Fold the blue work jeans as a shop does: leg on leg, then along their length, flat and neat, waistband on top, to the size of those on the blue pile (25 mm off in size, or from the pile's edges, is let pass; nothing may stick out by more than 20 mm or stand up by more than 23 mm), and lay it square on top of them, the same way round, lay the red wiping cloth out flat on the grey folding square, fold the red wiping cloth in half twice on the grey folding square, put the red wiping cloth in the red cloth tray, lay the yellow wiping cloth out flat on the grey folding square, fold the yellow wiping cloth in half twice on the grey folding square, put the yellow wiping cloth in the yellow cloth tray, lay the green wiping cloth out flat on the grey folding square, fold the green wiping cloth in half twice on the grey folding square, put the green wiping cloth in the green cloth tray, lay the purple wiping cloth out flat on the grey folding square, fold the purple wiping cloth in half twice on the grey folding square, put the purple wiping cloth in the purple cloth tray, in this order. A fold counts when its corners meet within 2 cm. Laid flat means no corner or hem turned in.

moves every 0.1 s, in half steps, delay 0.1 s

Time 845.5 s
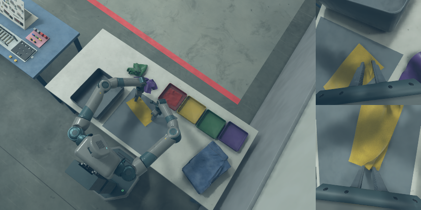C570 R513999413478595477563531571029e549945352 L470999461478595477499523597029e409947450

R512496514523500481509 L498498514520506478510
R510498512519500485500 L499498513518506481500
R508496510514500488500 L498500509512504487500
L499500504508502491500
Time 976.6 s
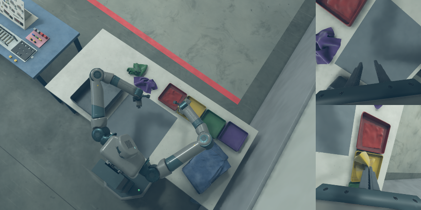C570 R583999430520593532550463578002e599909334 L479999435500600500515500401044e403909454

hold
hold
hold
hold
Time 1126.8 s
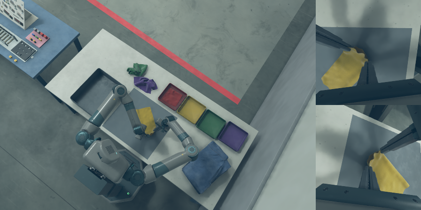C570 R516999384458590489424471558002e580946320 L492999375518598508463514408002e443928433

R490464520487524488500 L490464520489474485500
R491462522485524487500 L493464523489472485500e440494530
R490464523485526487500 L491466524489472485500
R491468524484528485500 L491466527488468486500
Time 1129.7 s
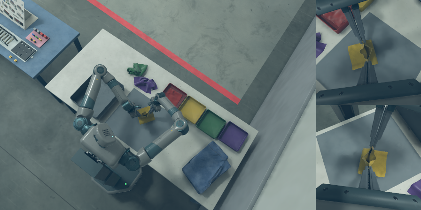C570 R505999422470593480464508593002e561929362 L481999414534594499520492402002e404929471

L500498494
hold
hold
hold
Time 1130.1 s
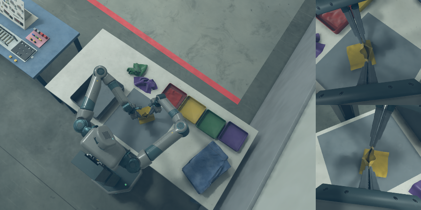C570 R505999420470593481464507593002e561929361 L482999412534594500520493402002e404929470

hold
hold
hold
hold
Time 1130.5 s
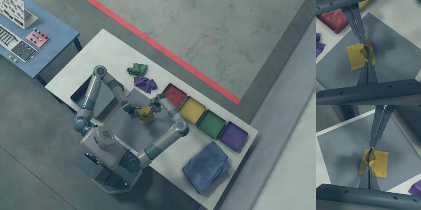C570 R505999420470593481464507593002e561929361 L482999412534594500520493402002e404929471

hold
R499500499499502499500 L497500500497498500500
R499500501497506497500 L497502503496494499500
R497504503491512495500 L496504507490486499500
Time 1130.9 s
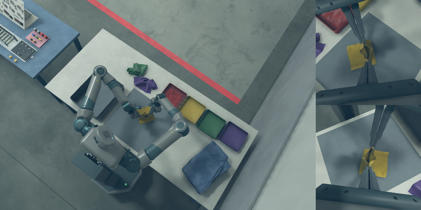C570 R505999420470593481465508593002e561929361 L482999412534594500521492402002e404929471

R497508506488518492500 L495508512487480499500
R498512509484526488500 L492510515482474499500
R498514511480530487500 L494514516477470498500
R496516513477534484500 L494516519473464500500
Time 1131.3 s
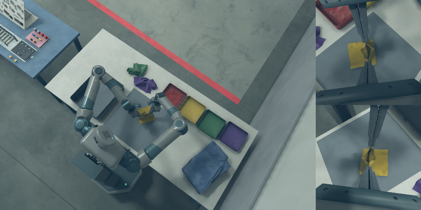C570 R505999422472593478475515596002e559929364 L481999414534594496531485406002e400932472

R496518513475536483500e457506547 L494518522472462498500
R495516514475538483500 L493518523469460499500
R495516514475540483500 L493518523469458499500
R495514514475538483500 L493516523472460498500
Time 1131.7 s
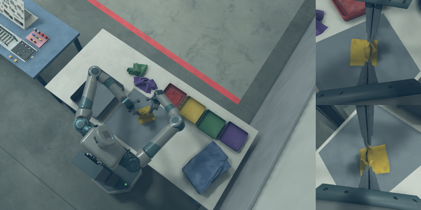C570 R505999424474592470495530595002e553930371 L480999418536593489549471418002e391938474

R495516512477536484500 L494516522473462500500e451532504
R496514510479532484500 L494514519474466498500
R498512509482528487500 L495512514479470500500
R497508506487522491500 L496508510483478498500
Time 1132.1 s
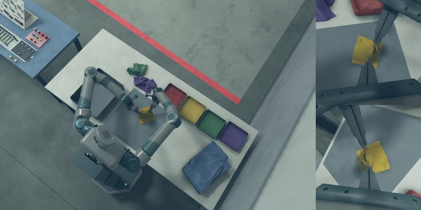C570 R504999426476590463516541590002e547932377 L479999421539590483564460434002e383943474

R497506503490516493500 L499506507490484499500
L500502506493490499500
R500500500
hold
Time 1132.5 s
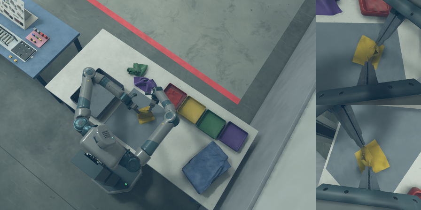C570 R504999427476589461525545586002e544933380 L479999423541589481569456443002e379946474

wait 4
R501498496 L501498496
L503498494
hold
hold
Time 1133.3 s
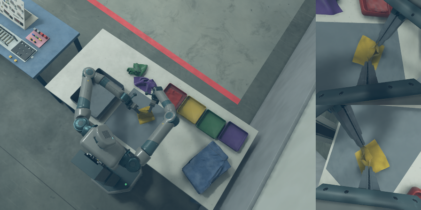C570 R504999427476589460526545585002e543933380 L479999423542589481569455444002e378946474

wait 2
R500498500500502497500 L499502499500498500500
R499500501500504497500 L497504500499496501500
R497504506497506494500 L494508503496494502500
R498508509495510493500 L493510507493490502500
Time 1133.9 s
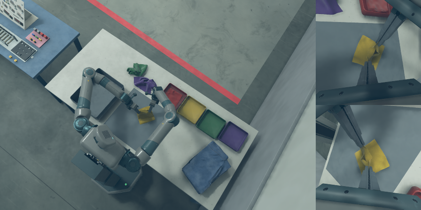C570 R504999427476589461527545585002e543933380 L479999423542589481570455444002e379947474

R498512514494512492500 L492512512490488502500
R498514517494514492500 L489514515489486503500
R497516519492514490500e471536523 L489516515487486505500
R497516519492516490500 L489518515487484505500
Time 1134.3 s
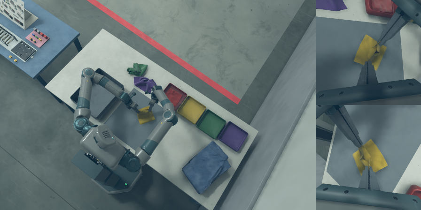C570 R504999430477588459533546582002e540935383 L478999425542588479573454450002e376949474

R498514517492516490500 L491518510489486503500
R499512516494514492500 L492516512490486505500
R498510511495510493500 L495510509492490503500
R500506508497508494500 L496508504494492503500
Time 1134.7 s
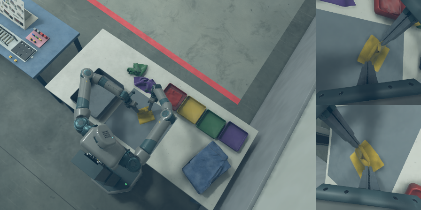C570 R503999433478588457542548577002e536940386 L477999427541588476578453459002e373951474

R502502504498504496500
L499502499
hold
hold
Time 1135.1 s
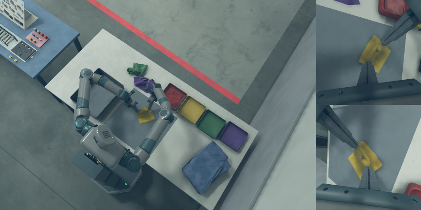C570 R503999434478587456545548575002e534941387 L476999428541588476580452463002e372951474

R501500499 L497500500
R500502500 L497504503499498499500
R499506504499502499500 L496508504
R498508509 L495512509497498500500
R496512510497502497500 L496514510
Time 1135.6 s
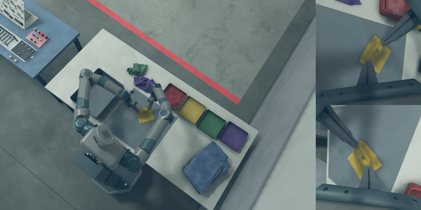C570 R503999435479587456546548575002e534942388 L476999429542588475580452464002e371952474

R496514510 L495516512497498500500
R496514507 L496516507
R499512504500502497500 L497514506497498500500
R500512500499502499500 L499512501
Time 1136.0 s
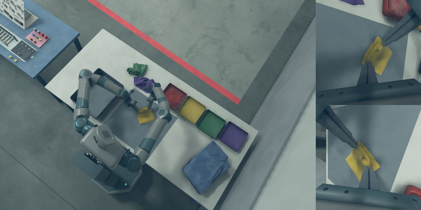C570 R503999437479587455547549573002e530945390 L475999431542587475580451465002e370953473

R503512497 L499510499497500500500
R501512496499500499500 L500510497e504502501
R501510496499500499500 L498510496
R501508496 L501508496
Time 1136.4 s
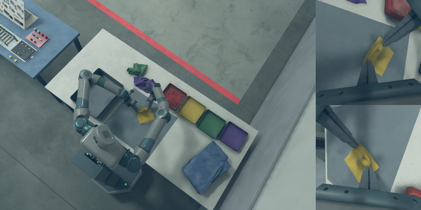C570 R503999437479587455548550573002e529947390 L475999431542587473580451466002e370955473

R501506496499500499500
L500502494
L498502496499500501500
L498500496
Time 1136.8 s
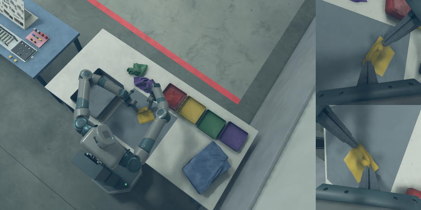C570 R503999437479586454548550572002e528949391 L475999431542587473580450466002e370955473

hold
L500498497500500500500
hold
R503498497500500500505 L500498497500500500505
R503498497503498500500 L499498499503500500500
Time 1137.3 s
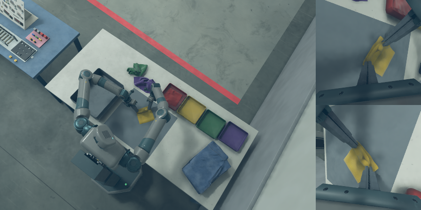C570 R502999437480586454548550572002e528949391 L475999431542586473580450466002e370955473

R503498500504498501505 L497498497504502501508
R503498500506496503500 L496498499508504500500
R503500503509494505504 L496498499510506498504
R503500503512492505500 L496498499511508499500
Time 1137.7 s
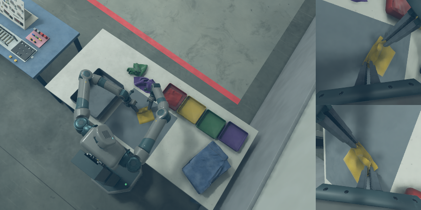C570 R503999437480587455547549573010e529948390 L475999431542587474580451465010e370955473

R503500503513492506500 L494500500511508499500
R503500503516494501500e518482489 L492500500510506504500
R504500501517498496503 L490500502509502505500
R501502501520500493500 L487500502507500507500
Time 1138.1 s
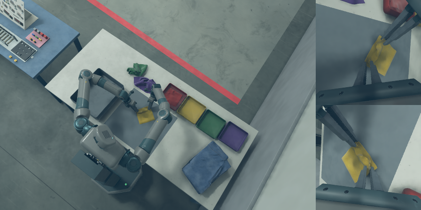C570 R503999438479589459543546578014e532947388 L474999432541588477578453459014e370954473

R501502501521500492500 L486500503505500507500
R503502503522500490500 L485500505505500507500
R502500504524500489503 L482498508503500508504
R502502504524500489500 L482498508503500508500
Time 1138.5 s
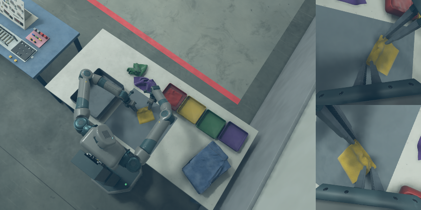C570 R504999439483594469544535583017e536941386 L472999433538590480580457458014e371953474

R502502504524500489500e514464488 L479494508503500508497
R504502504525500488500 L478492510505500507500
R504500504525500488504 L478488510505500507500
R506500505522500488500 L476482511505500507500
